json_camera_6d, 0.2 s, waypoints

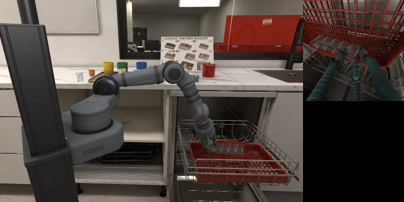R 335 258 1046, 36 70 61, -63 67 -39, 42. Base. Camera 958, 0 -94 -33
{"arm": {"position": [0.335, 0.258, 1.046], "rotation": [0.684, 0.247, -0.686, -0.633, 0.669, -0.390], "gripper": 0.042}, "base": [0.000, 0.000, 0.000]}

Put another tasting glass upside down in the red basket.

{"arm": {"position": [0.334, 0.267, 1.048], "rotation": [0.683, 0.246, -0.688, -0.633, 0.669, -0.389], "gripper": 0.003}, "base": [0.000, 0.000, 0.000]}
